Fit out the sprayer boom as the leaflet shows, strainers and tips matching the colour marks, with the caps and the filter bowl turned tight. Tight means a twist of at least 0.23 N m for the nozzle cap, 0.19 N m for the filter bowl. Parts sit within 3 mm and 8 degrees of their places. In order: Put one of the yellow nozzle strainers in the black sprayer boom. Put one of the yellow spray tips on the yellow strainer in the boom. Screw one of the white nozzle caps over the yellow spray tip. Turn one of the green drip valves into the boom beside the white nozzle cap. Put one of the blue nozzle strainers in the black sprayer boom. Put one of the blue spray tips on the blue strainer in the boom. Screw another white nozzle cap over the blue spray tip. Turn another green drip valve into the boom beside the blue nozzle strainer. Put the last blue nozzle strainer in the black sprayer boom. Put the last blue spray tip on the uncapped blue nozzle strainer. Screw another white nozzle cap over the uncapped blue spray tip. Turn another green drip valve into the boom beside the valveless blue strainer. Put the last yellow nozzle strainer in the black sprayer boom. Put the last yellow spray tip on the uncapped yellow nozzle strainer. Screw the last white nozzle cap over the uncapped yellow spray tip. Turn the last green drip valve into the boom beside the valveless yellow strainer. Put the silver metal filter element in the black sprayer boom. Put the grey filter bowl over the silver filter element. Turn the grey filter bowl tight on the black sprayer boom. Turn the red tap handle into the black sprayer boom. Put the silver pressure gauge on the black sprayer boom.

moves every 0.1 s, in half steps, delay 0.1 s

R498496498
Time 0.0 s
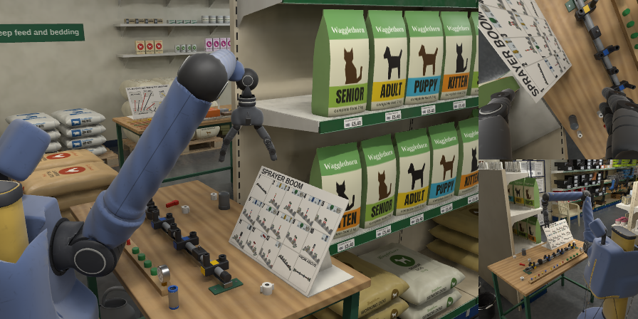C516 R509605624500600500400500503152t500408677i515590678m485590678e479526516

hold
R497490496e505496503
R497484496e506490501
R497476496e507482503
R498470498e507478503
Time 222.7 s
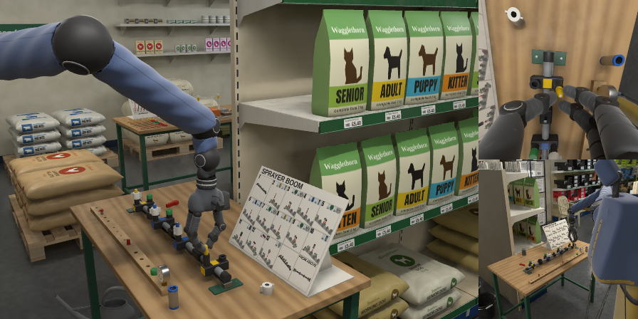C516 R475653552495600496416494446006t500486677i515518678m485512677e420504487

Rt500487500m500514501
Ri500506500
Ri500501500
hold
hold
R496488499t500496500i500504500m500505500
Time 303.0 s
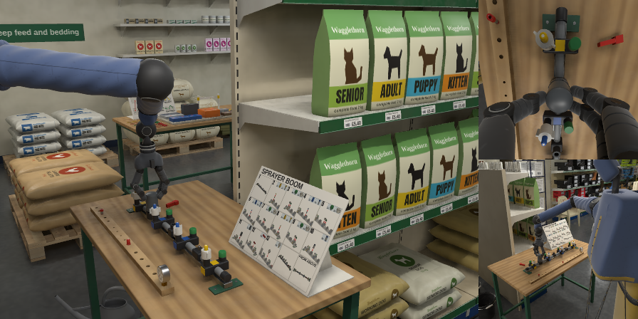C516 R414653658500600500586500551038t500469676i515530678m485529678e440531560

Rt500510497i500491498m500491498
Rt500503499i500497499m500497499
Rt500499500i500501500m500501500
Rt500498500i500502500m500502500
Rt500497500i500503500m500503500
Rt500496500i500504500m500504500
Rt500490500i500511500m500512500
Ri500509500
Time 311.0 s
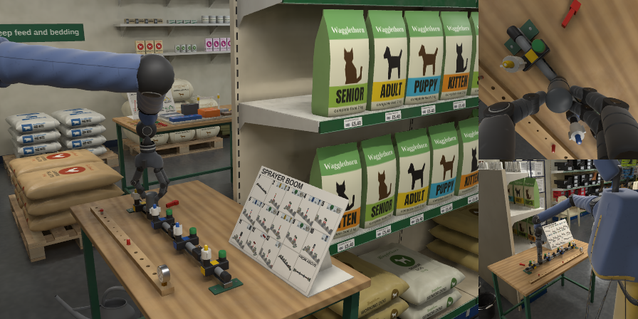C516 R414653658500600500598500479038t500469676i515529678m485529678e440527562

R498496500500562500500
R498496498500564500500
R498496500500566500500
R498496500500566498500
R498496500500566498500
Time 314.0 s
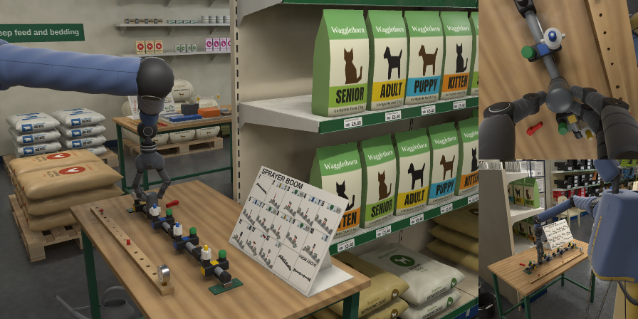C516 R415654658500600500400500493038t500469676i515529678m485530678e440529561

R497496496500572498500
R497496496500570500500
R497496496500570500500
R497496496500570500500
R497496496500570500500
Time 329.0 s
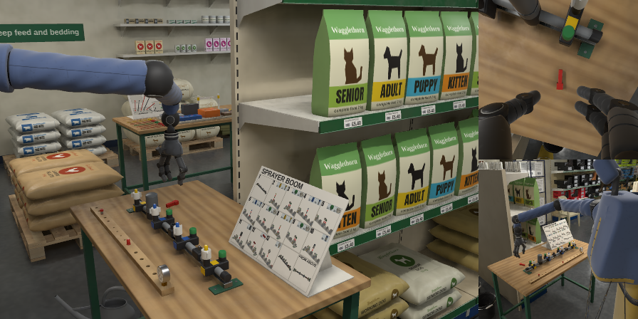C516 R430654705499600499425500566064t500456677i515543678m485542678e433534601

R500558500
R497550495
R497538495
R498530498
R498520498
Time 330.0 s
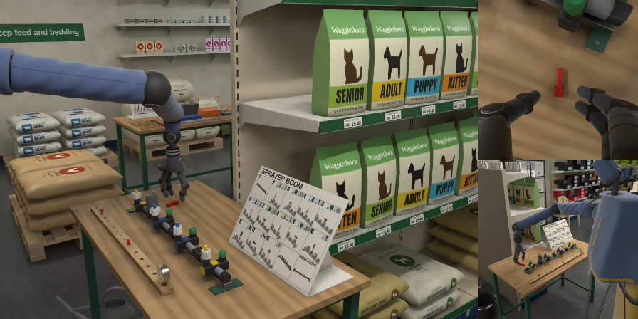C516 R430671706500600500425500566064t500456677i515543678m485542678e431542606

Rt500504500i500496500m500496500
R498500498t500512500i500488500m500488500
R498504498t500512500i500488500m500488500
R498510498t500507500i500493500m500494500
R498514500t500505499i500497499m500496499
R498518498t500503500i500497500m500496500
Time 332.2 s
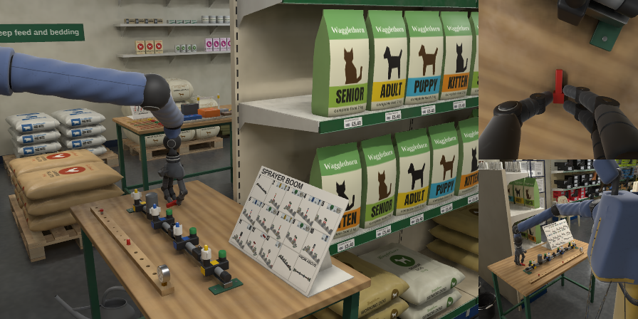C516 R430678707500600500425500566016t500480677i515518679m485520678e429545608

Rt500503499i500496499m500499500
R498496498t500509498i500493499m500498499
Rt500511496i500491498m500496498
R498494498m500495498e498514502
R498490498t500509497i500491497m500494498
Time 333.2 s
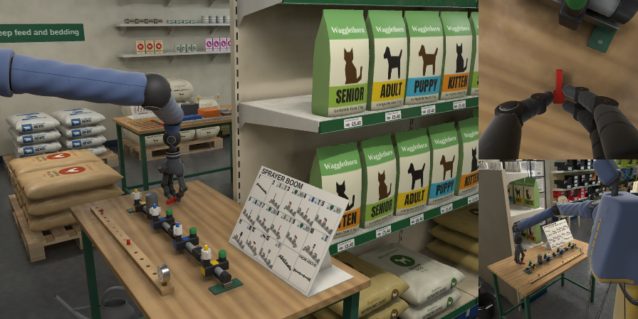C516 R430673706500600500424500565014t500481677i515517679m485518678e430544606

R496426499t500509497m500494498
R499418494498496500500t500510496i500490496
R505408483500492500500t500511496i500489496m500492497e512462481
R509410465500486500500t500512496
R516428439498480500500e520452449
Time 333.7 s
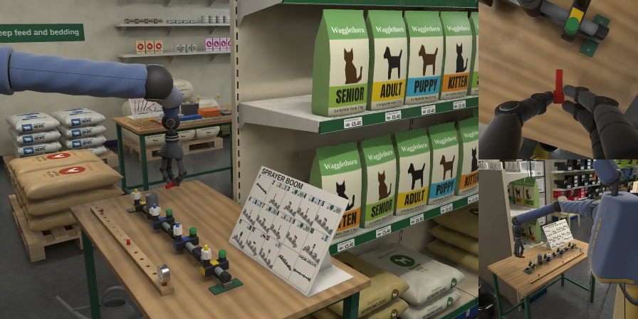C516 R430653705500600500421500562013t500482676i515517679m485518678e434535601

R522454418498476500500
R527476403498474502500e519476416
R529490396498474502500
R527498396498474500500
R526500399498474500500
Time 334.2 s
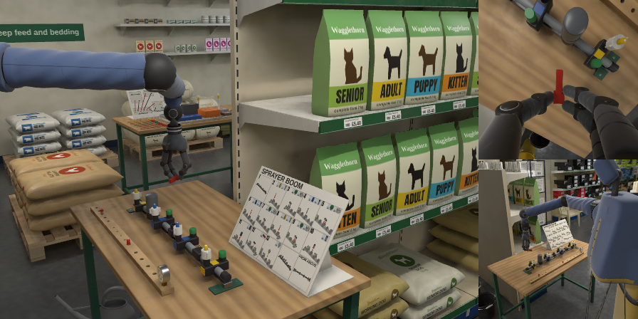C516 R438643681500600500409500542013t500482677i515517679m485518678e440526574

R526496401500476500500
R526498399500476500500
R526496401500474500500
R526496401498474500500
R528496400498474500500
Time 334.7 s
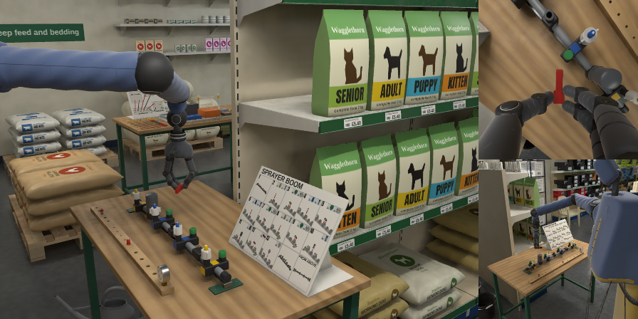C516 R444643657500600500402500521013t500482677i515517679m485518678e441525554

R526496399500476500500
R526496399500476502500e487494409
R525496397500474502500
R526496399498474500500
R526496401498476500500e479490421
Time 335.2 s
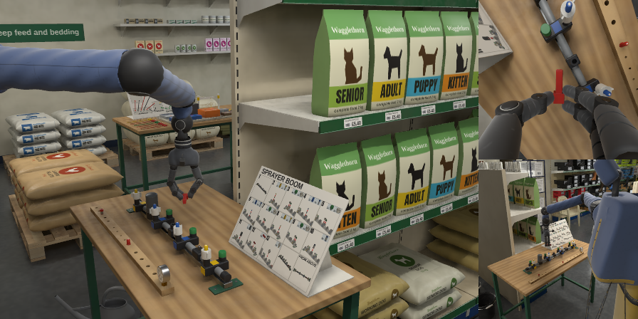C516 R453643628500600500400500495013t500482677i515517679m485518678e436521524

R527498403500476500500
R528496400500474500500e475492421
R528494400500474500500
R527498403500476500500
R526496401500476500500e472486434
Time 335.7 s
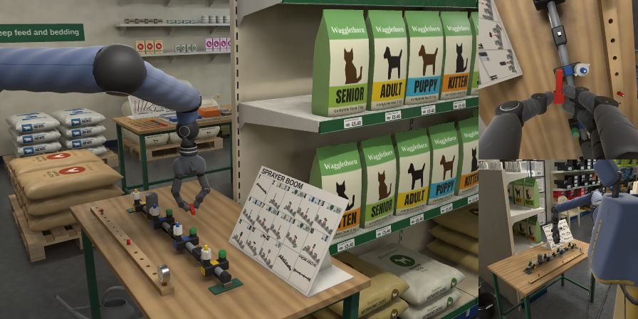C516 R460643604500600500403500474013t500482677i515517679m485518678e431519507

R526494401500474500500
R524498407500476498500
R521508416500480498500e476492454
R516522439500484500500
R508542461500488500500
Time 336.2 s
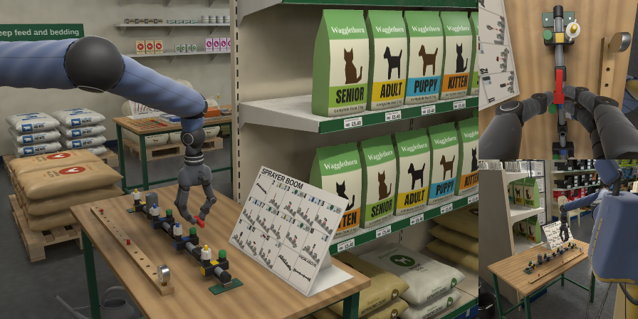C516 R467643579500600500411500454013t500482677i515517679m485518678e422514490

R502552481
R499546494500496498500
R498538500e510512520
R498530500
R498520498500500500500t500509496i500490496m500493498
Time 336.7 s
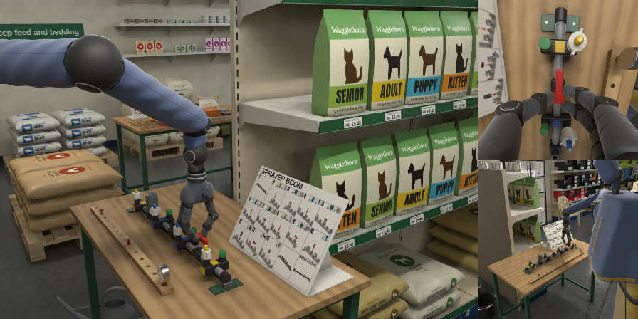C516 R469656574500600500415500448013t500482677i515517679m485518678e423514491

R498508498t500508497i500491497m500495498
R496504499
hold
R498498500
hold
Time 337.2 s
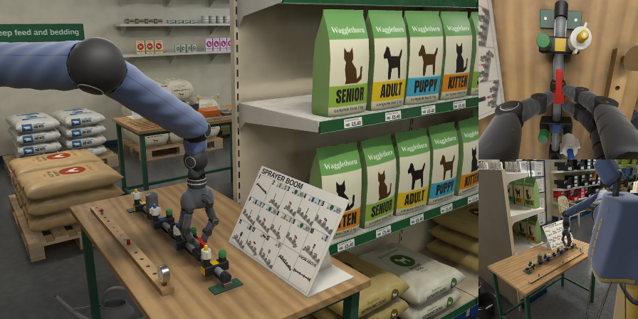C516 R468659574500600500415500448013t500482677i515517679m485518678e424515492

hold
hold
hold
R498498498498500500500
R498500500496500501500
R496502503494502501500
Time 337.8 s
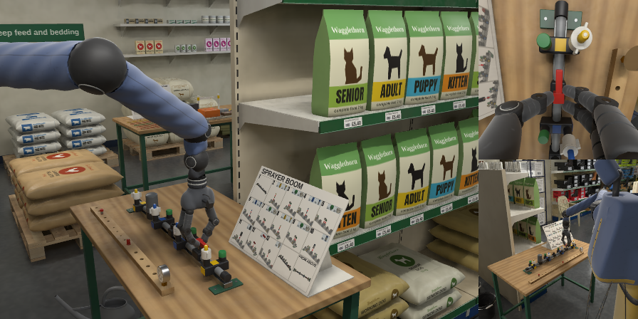C516 R469660574500600498415499448013t500482677i515517679m485518678e425516494

R496502503494502501500
R498502502494502501500
R498500500494502501500
R498498502496502501500
hold
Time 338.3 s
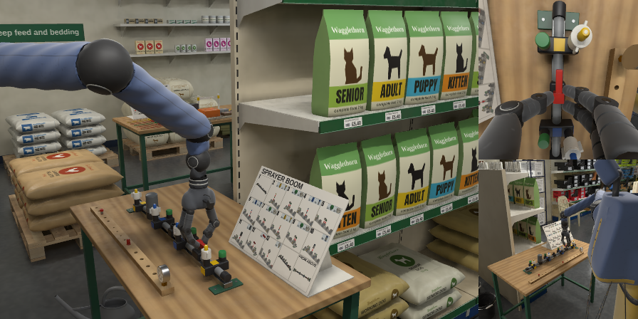C516 R469661574498600493414495450013t500482677i515517679m485518678e427516498

hold
hold
R496498499
R496500499
hold
R498500498
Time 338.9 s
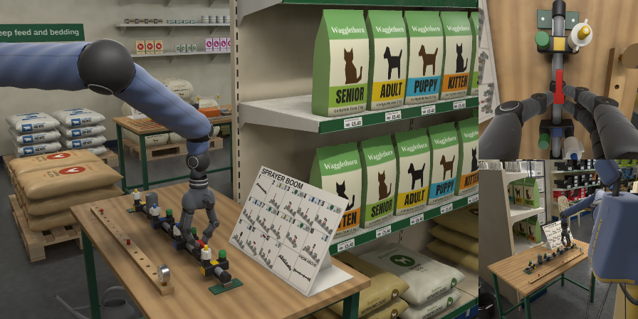C516 R469661575498600493414495450013t500482677i515517679m485518678e427516499

R498502498
R498502498
R498502498
hold
R498500498
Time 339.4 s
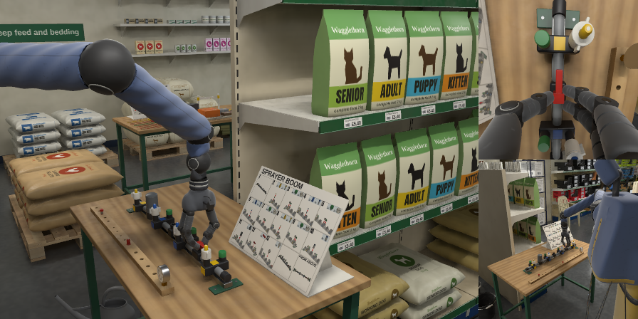C516 R469663575498600493414495450013t500482677i515517679m485518678e427516499

hold
hold
hold
R496498499t500512495i500488495m500492497
R496500499t500514494i500486494m500490496
R498502498t500515494
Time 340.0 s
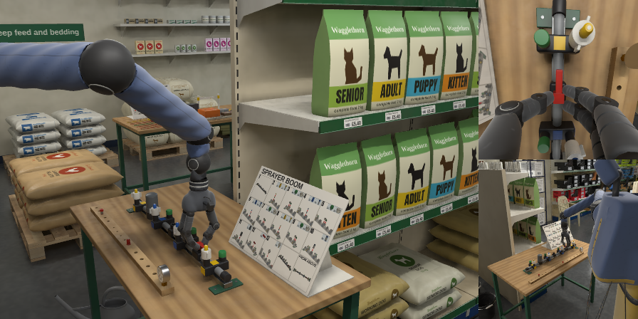C516 R469663575498600493414495450013t500482677i515517679m485518677e427516499

R498502498m500490497
R498502498
R498502498
R498504498
R498504498
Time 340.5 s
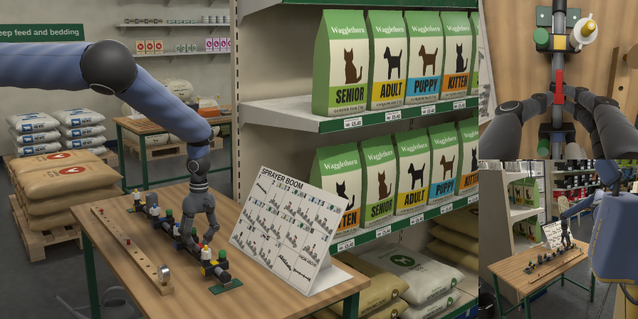C516 R469665574498600493414495450012t500482676i515516678m485518677e428517500

R496502499
R496504499t500515494i500485495m500489496
R498506498t500517493i500484494m500487496
R498508498t500519492i500482493m500486495
Rt500520491m500485494
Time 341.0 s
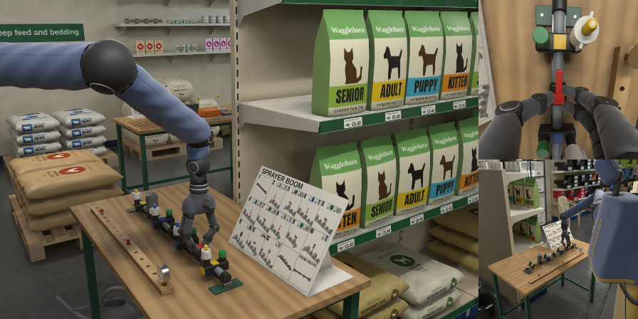C516 R469665574498600493414495450012t500482676i515516678m485517677e428517501

R498510498
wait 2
R498506498
R498502498500500500500
R496498499
R496496499
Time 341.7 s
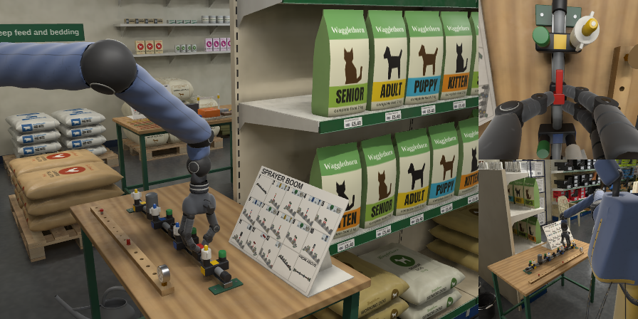C516 R469665575498600493414495450012t500483676i515516678m485517677e428517501

R496494499
R496492499
Rt500518492i500484493m500487495
Rt500519492i500483493m500486495
Rt500520491i500482493
hold
Rt500516494i500486495m500489496
Rt500505498i500495498m500496498
Rt500499500i500501500m500501500
Rt500498500i500502500m500502500
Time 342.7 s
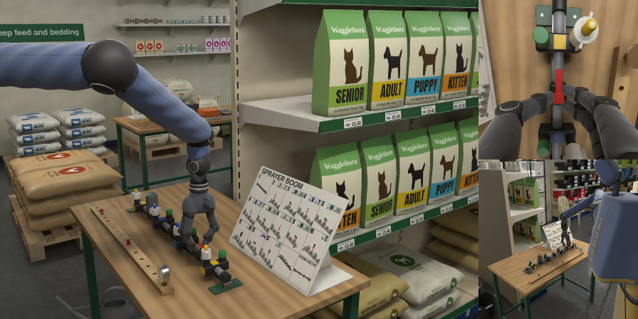C516 R469665575498600493414495450013t500481677i515517679m485518677e428516500

Rt500497500i500503500m500503500
Rt500497500i500504500m500504500
Rt500488499i500513499m500512500
R498498498t500490499i500511499m500510500
Rt500493500
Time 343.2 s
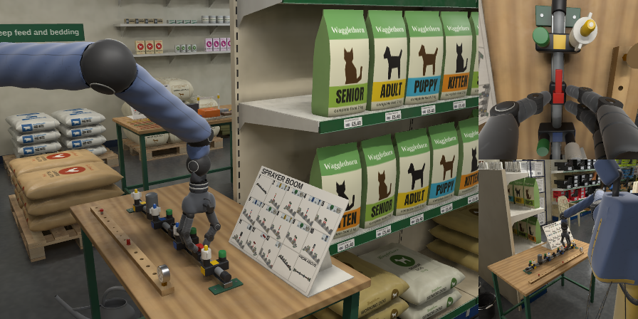C516 R468664575498600493414495450031t500473676i515525678m485526678e428516500

hold
hold
hold
R498488498e500508498
R498478498
R498466498502500500500
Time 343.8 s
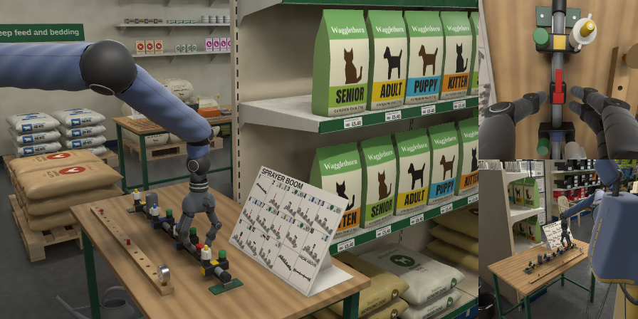C516 R468663574498600493414495450040t500468677i515531678m485530678e427517499

R497454496504500499500
R492442491504500499500
R484438481504500499500
R475450460e470490445
R465468440502498500500
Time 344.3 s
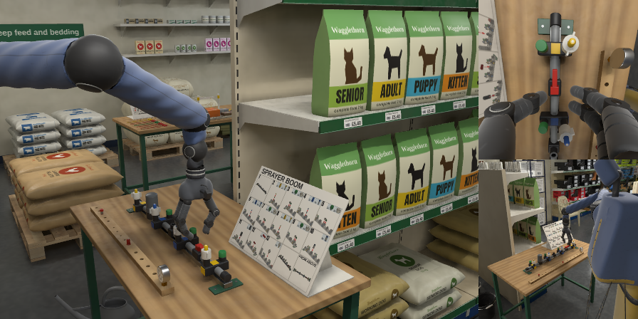C516 R466650570499600496414497449040t500468677i515531678m485530678e421514487

R459484431502498500500
R458492427502498500500e456486438
R459494429502498500500
R456496427502498500500e453488442
R459496429502498502500
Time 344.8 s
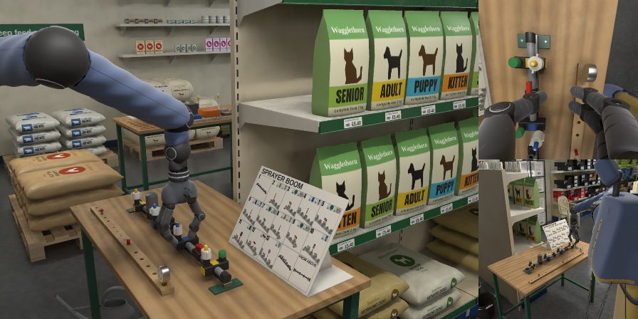C516 R455648551500600498415499448040t500468677i515531678m485530678e408509470

R459496431502498502500e452488447
R462502436
R466510444502498500500
R478524462e482506481
R486536481
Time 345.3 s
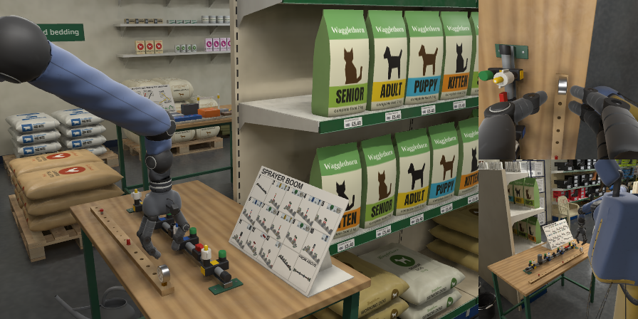C516 R447649536500600500416500446040t500468677i515531678m485530678e398505459

R495536495
R498530500
R498520502e512516510
R496512503
hold
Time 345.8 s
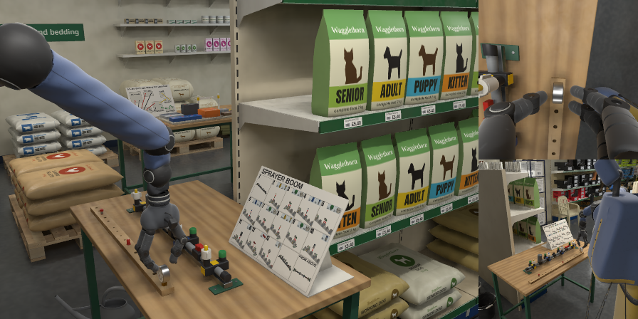C516 R446658535500600500416500446040t500468677i515531678m485530678e398508459

hold
hold
R498498502
hold
R499500506
hold
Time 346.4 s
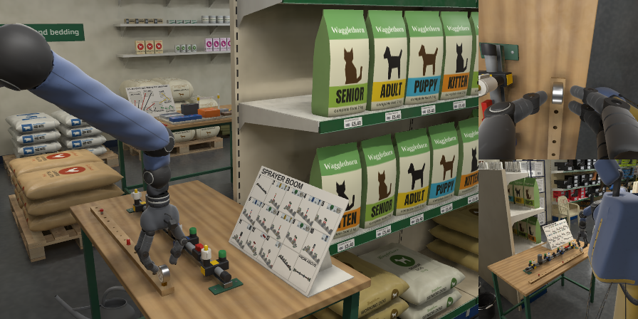C516 R446658535500600500416500446040t500468677i515531678m485530678e398509459

hold
hold
R496500503
R496504503
R496512503
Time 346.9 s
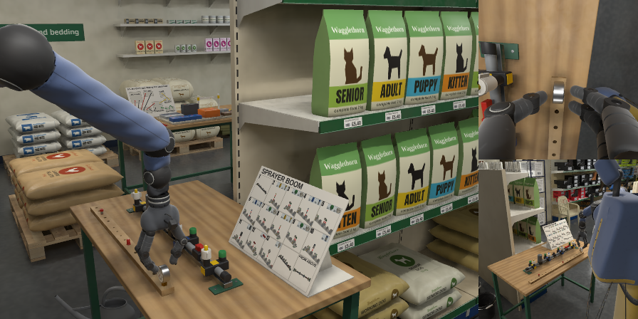C516 R446659536500600500416500446040t500468677i515531678m485530678e399509460

R496516503
R497518505
R497516505e510516510
R496514503
R498508502
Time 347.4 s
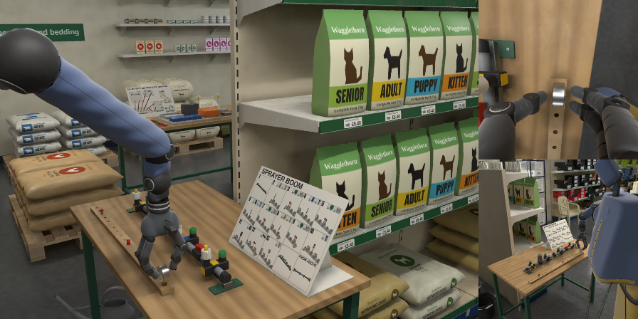C516 R445664536500600500416500446040t500468677i515531678m485530678e401511461

hold
hold
R498498500
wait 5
R498496500
hold
hold
hold
R497498505t500505500i500495500m500496500
